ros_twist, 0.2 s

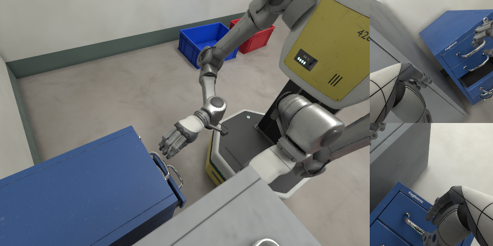R 578 -86 577, 76 13 -64, 63 12 77, 22, tips 16 32 133, 24 70 135, 6 71 135, -11 74 131. L 472 118 644, 0 0 -100, -100 0 0, 104, tips 9 10 133, 25 -112 135, 6 -113 135, -11 -113 131. Camera 782 161 1160, -43 -44 -79, -82 56 13

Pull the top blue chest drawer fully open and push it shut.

right_twist: {linear: {x: 0.006, y: 0.012, z: -0.003}, angular: {x: 0.00, y: 0.00, z: 0.00}}
right_gripper: {position: 0.029}
right_thumb: {thumb_x: -0.002, thumb_y: -0.046, thumb_z: 0.012}
right_index: {index_x: 0.004, index_y: 0.034, index_z: 0.008}
right_middle: {middle_x: 0.000, middle_y: 0.019, middle_z: 0.004}
right_ring: {ring_x: 0.000, ring_y: 0.000, ring_z: 0.000}
left_twist: {linear: {x: 0.000, y: 0.000, z: 0.000}, angular: {x: 0.00, y: 0.00, z: 0.00}}
left_gripper: {position: 0.104}
left_thumb: {thumb_x: 0.000, thumb_y: 0.000, thumb_z: 0.000}
left_index: {index_x: 0.000, index_y: 0.000, index_z: 0.000}
left_middle: {middle_x: 0.000, middle_y: 0.000, middle_z: 0.000}
left_ring: {ring_x: 0.000, ring_y: 0.000, ring_z: 0.000}
